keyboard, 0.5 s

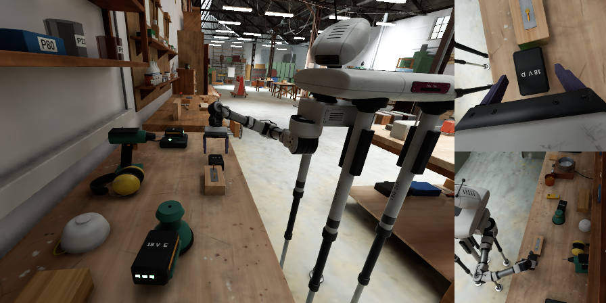R -37 383 954, 6 85 -52, -99 -1 -12, 96. Camera 465, 2 37 93, 100 -5 0

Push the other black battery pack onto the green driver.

> d4 f54 s21 x40
